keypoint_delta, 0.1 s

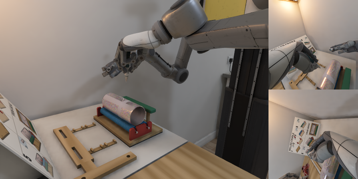R -99 121 705, -3 -3 -100, -83 56 1, 4, tips 17 40 134, 26 60 135, 7 60 136, -11 46 60. L -20 93 564, -22 88 42, 97 22 4, 2, tips 17 -40 134, 26 -58 136, 6 -59 135, -11 -47 60. Base. Camera 351, 0 28 96, 100 -1 0

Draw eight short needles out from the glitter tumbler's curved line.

R498497481510498501518493498t496509498i499498500m499492496r500500500 L502502471490485524499488521t501492498i498506498m500506497r500500500 B500500500
